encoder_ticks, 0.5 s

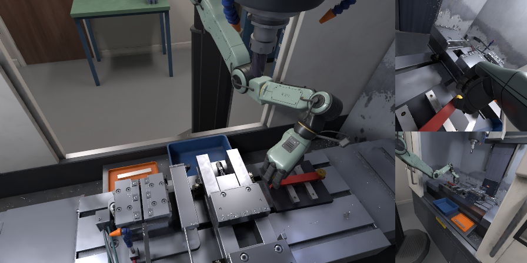R joints -53 52 63 -39 -106 70, 600 485 1042, 0 0 -100, 86 -52 0, 26, tips 20 34 149, 31 79 150, 8 79 150, -13 48 79. Torso joints 669. Base. Camera 1119 414 1730, -64 -26 -73, -39 92 2
1448,2636,2768,1609,841,2842,26,20,34,149,31,79,150,8,79,150,-13,48,79,669,0,0,2048

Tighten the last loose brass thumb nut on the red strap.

1464,2563,2920,1670,900,2618,42,19,26,149,31,87,150,8,87,150,-13,48,80,669,0,0,2048
